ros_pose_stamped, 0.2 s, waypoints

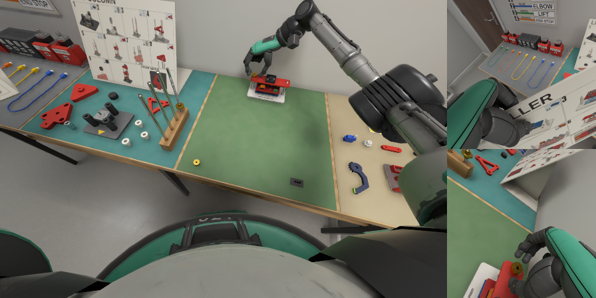R 654 -194 939, 2 5 -100, 43 90 5, 31, tips 15 24 124, 24 70 125, 6 70 125, -10 40 66, -21 39 60. L 344 626 1323, 7 -27 -96, -79 -60 11, 0, tips 15 -35 124, 20 -48 125, 4 -48 124, -13 -48 122, -28 -49 109. Base. Head -6 56. Camera 109 -7 1313, 48 -6 -87, -10 -99 1
right_pose: {position: {x: 0.6541, y: -0.1936, z: 0.9392}, orientation: {x: 0.219, y: 0.975, z: 0.025, w: 0.005}}
right_gripper: {position: 0.0311}
right_thumb: {thumb_x: 0.0150, thumb_y: 0.0237, thumb_z: 0.1242}
right_index: {index_x: 0.0239, index_y: 0.0701, index_z: 0.1250}
right_middle: {middle_x: 0.0056, middle_y: 0.0695, middle_z: 0.1246}
right_ring: {ring_x: -0.0099, ring_y: 0.0404, ring_z: 0.0660}
right_little: {little_x: -0.0214, little_y: 0.0394, little_z: 0.0596}
left_pose: {position: {x: 0.3442, y: 0.6257, z: 1.3229}, orientation: {x: 0.889, y: -0.435, z: 0.093, w: 0.106}}
left_gripper: {position: 0.0000}
left_thumb: {thumb_x: 0.0151, thumb_y: -0.0352, thumb_z: 0.1241}
left_index: {index_x: 0.0198, index_y: -0.0476, index_z: 0.1247}
left_middle: {middle_x: 0.0040, middle_y: -0.0480, middle_z: 0.1237}
left_ring: {ring_x: -0.0126, ring_y: -0.0480, ring_z: 0.1222}
left_little: {little_x: -0.0275, little_y: -0.0492, little_z: 0.1093}
base: {forward: 0.0000, left: 0.0000, turn_left: 0.000}
head: {pan: -0.101, tilt: 0.971}

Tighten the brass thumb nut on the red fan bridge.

right_pose: {position: {x: 0.6539, y: -0.1941, z: 0.9363}, orientation: {x: 0.179, y: 0.984, z: 0.026, w: 0.004}}
right_gripper: {position: 0.0309}
right_thumb: {thumb_x: 0.0143, thumb_y: 0.0235, thumb_z: 0.1242}
right_index: {index_x: 0.0238, index_y: 0.0693, index_z: 0.1249}
right_middle: {middle_x: 0.0056, middle_y: 0.0687, middle_z: 0.1246}
right_little: {little_x: -0.0212, little_y: 0.0394, little_z: 0.0598}
left_pose: {position: {x: 0.3428, y: 0.6260, z: 1.3242}, orientation: {x: 0.889, y: -0.435, z: 0.092, w: 0.107}}
left_gripper: {position: 0.0004}
left_thumb: {thumb_x: 0.0174, thumb_y: -0.0564, thumb_z: 0.1161}
left_index: {index_x: 0.0193, index_y: -0.0319, index_z: 0.1177}
left_middle: {middle_x: 0.0045, middle_y: -0.0432, middle_z: 0.1211}
left_ring: {ring_x: -0.0126, ring_y: -0.0469, ring_z: 0.1221}
left_little: {little_x: -0.0275, little_y: -0.0498, little_z: 0.1092}
head: {pan: -0.101, tilt: 0.958}
